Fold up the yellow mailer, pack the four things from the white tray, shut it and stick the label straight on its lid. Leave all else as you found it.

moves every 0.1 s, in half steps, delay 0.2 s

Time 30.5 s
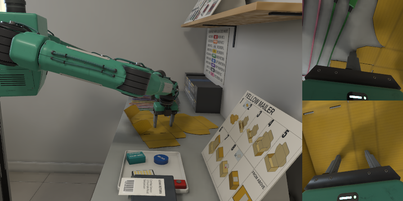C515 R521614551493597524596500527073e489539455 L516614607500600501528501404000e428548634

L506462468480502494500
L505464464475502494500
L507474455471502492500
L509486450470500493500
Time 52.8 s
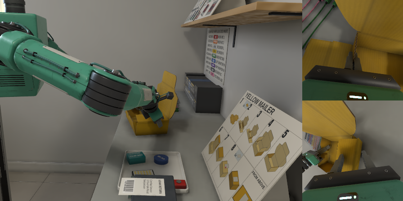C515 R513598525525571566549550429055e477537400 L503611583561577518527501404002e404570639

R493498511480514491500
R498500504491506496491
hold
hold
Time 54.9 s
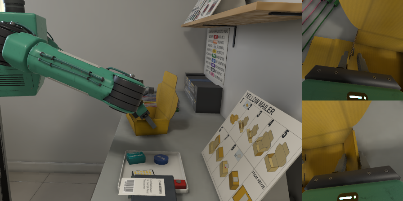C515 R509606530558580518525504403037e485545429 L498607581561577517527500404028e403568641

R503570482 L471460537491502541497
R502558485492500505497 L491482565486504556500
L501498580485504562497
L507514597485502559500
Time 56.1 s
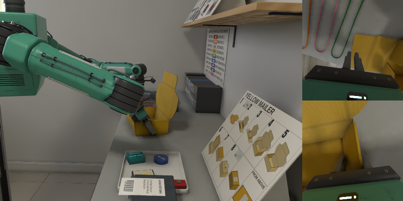C515 R508613529553584513525499403044e485546431 L488609614500600500524500403010e402556649

R510484489e502488492 L498496497502500499497
R507482496e503488498
R501486497
R497492499499500498500
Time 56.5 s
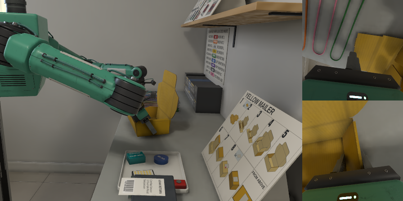C515 R510611527555582514524501403044e485545429 L488610614500600501524501403000e402557649

hold
L499500498
hold
R499500498
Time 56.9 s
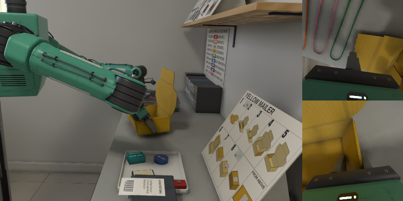C515 R510609528556582514524500403044e486544429 L488610614500600501524501403000e402557649

hold
R498500497
L496500498
R498500497
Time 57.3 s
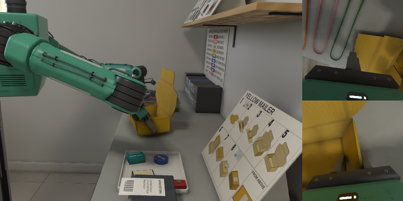C515 R510610528556582514524500403044e486544429 L488610614500600501524501403000e402557649

hold
hold
hold
R501500494500500500494
R504502491500498500500
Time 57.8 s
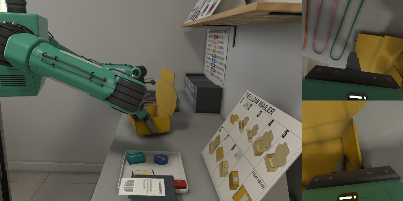C515 R510610527556582514524500403044e485545429 L488610614500600501524501403000e402557649

R506502487500498500494
R504502483
R504502483502500499504
R502502485
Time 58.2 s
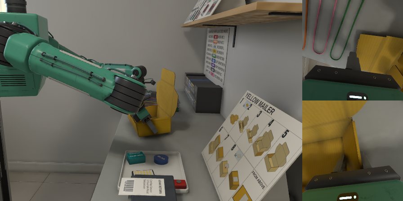C515 R511610525555582514525500403042e485544426 L488611614500600501524501403000e402557649

R503502486
R503504486
R503504486
R501506490499500498504
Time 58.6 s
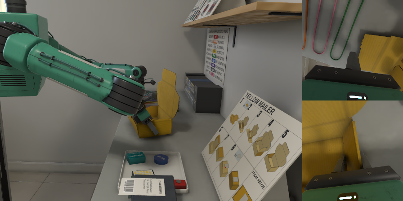C515 R512611523555582515525501403041e484544424 L488610614500600501524501403000e402557649

R501512494
R500518496
R500526496
R498534494502500496504e494516502
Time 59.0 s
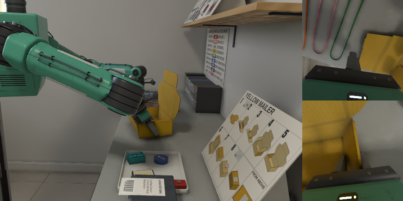C515 R512611521554583514525500403040e484544423 L488610614500600501524501403000e402557649

R497542495e494520502
R496546493e491526501
R494546494504500491504e490530499
hold
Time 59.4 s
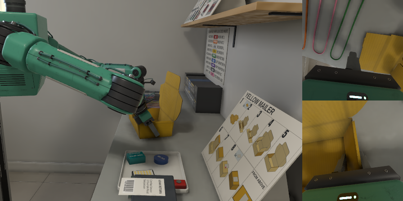C515 R512613521552585513525500403039e484544424 L488611614500600501524501403000e402557649

hold
hold
R494542494506500487504
hold
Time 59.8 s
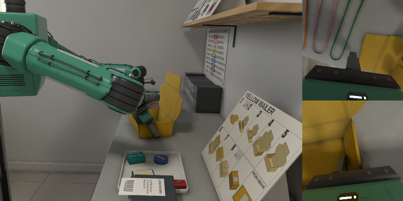C515 R512613521551585513525499403038e485544424 L488611614500600501524501403000e402557649

hold
R494524494505502490490
R494510494
R497498495506502487490
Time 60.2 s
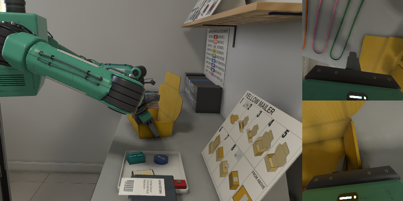C515 R512613521551585513526499403036e485544424 L488611614500600501524501403000e402557649

R497490495504500488490
R499490498504500491490 L497496499
R502492499500500493490
R500498500500500496490
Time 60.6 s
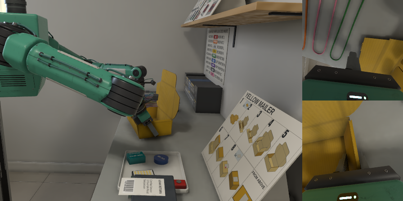C515 R512612521553583515525501403033e484544422 L488611614500600501524501403000e402557649

R500502500
R499506498
R501508497
R501508497499502498490
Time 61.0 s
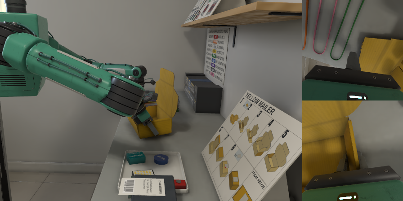C515 R512611521555582515526501403030e484544422 L488610614500600501524501403000e402557649

hold
R500506500500502496490
R500506500500502496490
R498506501500502496490
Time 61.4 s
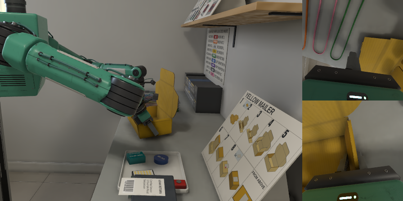C515 R512611521554583515525501403027e484544422 L488610614500600501524501403000e402557649

R498506501500502496490
R498506501500500496490
R500506500500500496490
R500506500501502497490
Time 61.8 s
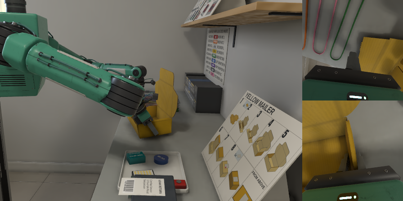C515 R512611521554583514525500403021e484544422 L488610614500600501524501403000e402557649

R498506501501502497491e503500508
R498506501500502496492
R499506503500500496492
hold
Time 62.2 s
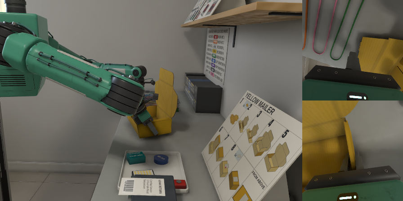C515 R512611521554583514525500403014e484544422 L488611614500600501524501403000e402557649

R500506500
hold
hold
hold
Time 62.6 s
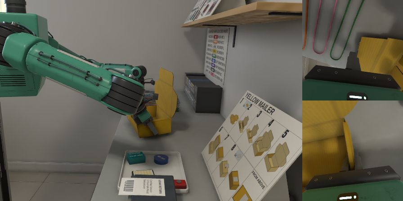C515 R512611521554583515526500403010e484543422 L488610614500600501524501403000e402557649

hold
hold
hold
hold
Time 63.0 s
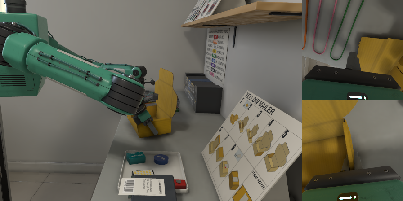C515 R512611521554583515526500403010e484543422 L488610614500600501524501403000e402557649

hold
hold
R498506501502502496521 L500474493500500500509e508486502
R498504501502502496525 L501446487500502500523
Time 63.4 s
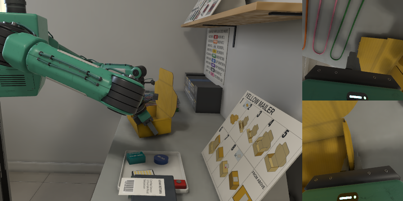C515 R512611521554583515526500403009e484543422 L488610614500600501524501403000e402557649

L504422476500512500500
R497504499 L505420464498526501509
L507438455500546500500
L505468452500564500509
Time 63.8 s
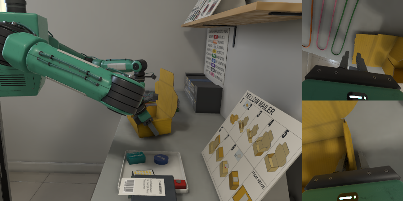C515 R512611521554583515526501403034e484544422 L489599610500600500518500402031e404553650

L505486452500572500500
L508490452500572500509
L509490454500570500500
L509488454500572500508
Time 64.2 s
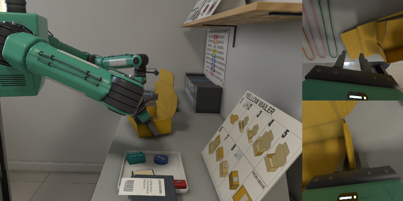C515 R512611521554583515526501403034e484544422 L490592600500600500472500404049e410550648

L511488453500572500500
L511490450500572500509e535484480
L510490451500570500500
L508492452500566500503
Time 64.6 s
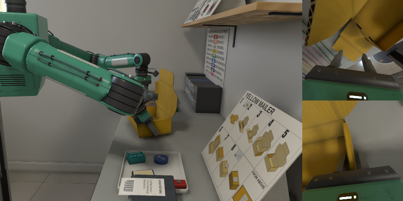C515 R512611521554583515525501403034e484544422 L493590591500600500428500431066e416548644

L509504450500552500500
L511516446500534500500
L509530459500516500500
L504538476
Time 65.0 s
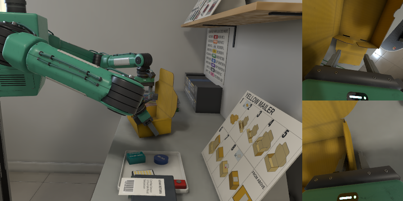C515 R512611521554582515525501403034e484544422 L495590580500600500405500467070e423546640

L500536493499500498500
R497502499 L498530497
R497500499 L496526500
R497496499 L497522499500500500500
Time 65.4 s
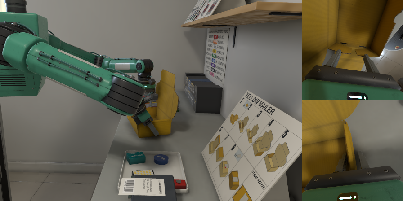C515 R512612521554583515525501403034e484544422 L496598576500600500404500472070e425549636

L496528500
L494530499
L494532499
hold
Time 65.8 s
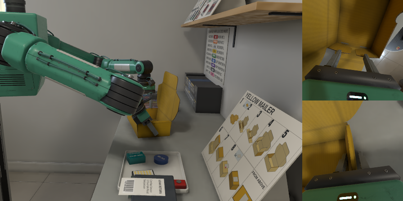C515 R511611521555582515525501403034e484544422 L496599576502600500404502472068e425550636

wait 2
R503502501498500501494 L494534499
R503504501498500501484 L494538499
R503508501 L494540499
R503510501499500498488 L494542499
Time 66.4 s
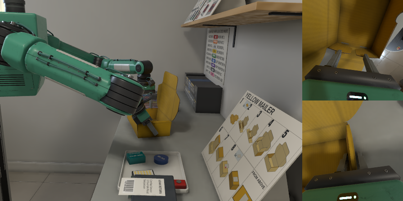C515 R511611521555582515525500403020e484544423 L496599576502600500404502472067e425550636

R503514501
R500518504502500499500
R499520503
R501522502
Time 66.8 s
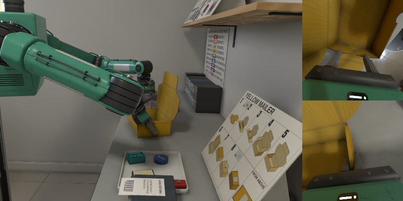C515 R512611520555582514525500403009e484544423 L497599576502600500404502472067e425550635

hold
R499522503500500500496 L493544500
hold
hold
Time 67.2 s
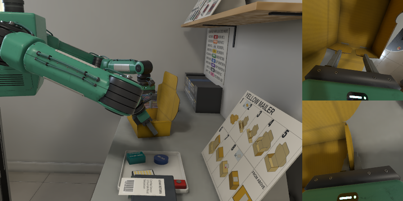C515 R512612520556582514524500403009e484544423 L497599576502600500404502472067e425551635

hold
hold
R499526503500500500506
R499528503
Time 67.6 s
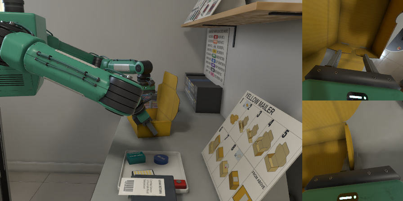C515 R512612520556582514524500403009e484544423 L497599576502600500404502472067e425551635

R501536502
R501542502
R501546502502498499506
R499550503
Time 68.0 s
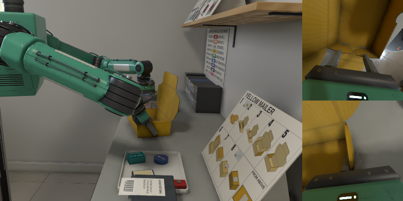C515 R511612520555582514524500403009e484545423 L496599576502600500404502472067e425551635

hold
hold
hold
R502544503503498493515
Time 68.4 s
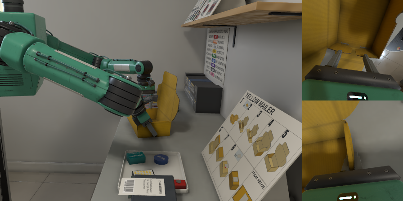C515 R511613520553583513524500403009e484545423 L496599576502600500404502472066e425551635

R502544503503498493504
R503540501502500492497
R504540500
R504540500500502488496
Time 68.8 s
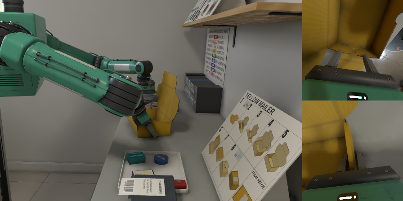C515 R511614521551585515525502403017e484545423 L496599576502600500404502472066e425551635

R506540498500502488497
R506536498500502488497
R506522498500502488497
R505506497500502488505e499504503
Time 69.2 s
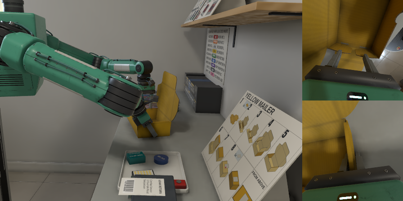C515 R511614521551585515525502403018e483545423 L496599576502600500404502472066e425551635

R506490498
R504478500 L494542502
R506478501
R503486501
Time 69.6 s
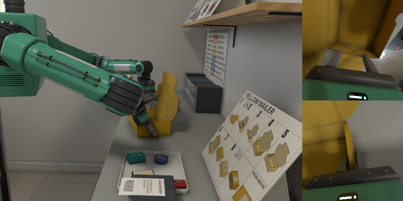C515 R511612520553584514525501403023e484544423 L496599576502600500404502472066e425551635

hold
R501500502
hold
hold
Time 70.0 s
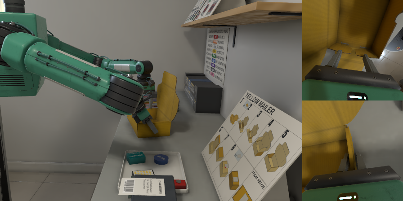C515 R511609520555582514525500403023e484543422 L496599576502600500404502472066e425551635

hold
hold
R503504501
R504504502
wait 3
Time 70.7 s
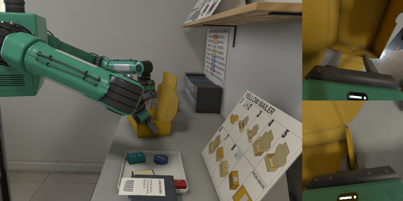C515 R512610520556582514525500403023e484544422 L496599576502600500404502472066e425551635

R504502500 L491512501499502503500
R509500499 L488486503499500503491
L485468521501480502491
L482456542500456500491
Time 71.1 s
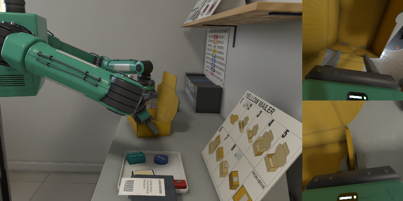C515 R513610520555582514524500403023e484544422 L496598576500600500404500472059e425550636

L479468556499438498500e469488534
R497502499500500500491 L480486558500430500491
R500508500 L483496560500426500500
R501514497 L485502559500424500491
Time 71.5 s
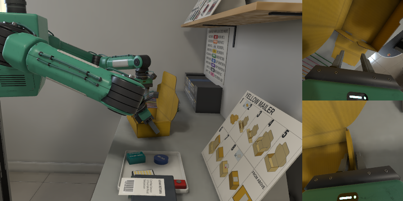C515 R513609520556582514525500403023e484543422 L492592585501600500419500442042e420548641

R499516498500498500494 L488514560500424500500
R497518499e500504507 L491526557500424500491
R497522499500500500497 L492536559501426502500
R497526499 L493540561500426500491
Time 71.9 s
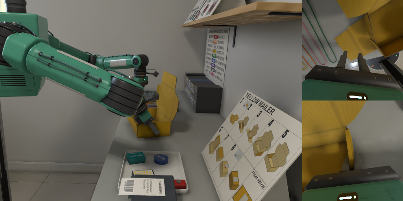C515 R513611520555582515525501403010e484544422 L490594597501600500462500408024e412550646

R497528499 L496546561500432500500
R497526499500500500504 L497552556500440500494
R499524498500500500500 L497556537500462500500
L497552518500482500497
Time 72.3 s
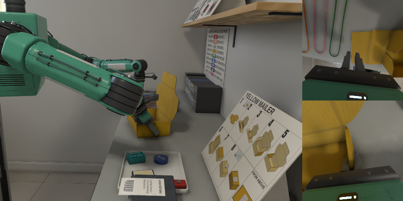C515 R513612520556582515525500403009e484544422 L489602610500600500512500401007e405554649

L498534504
L500512500
hold
hold
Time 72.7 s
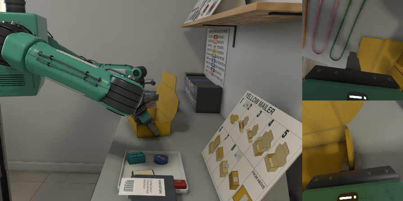C515 R513612520556582515525500403009e484544422 L488611614500600500525500403000e402558649

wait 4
L502500499
hold
hold
hold
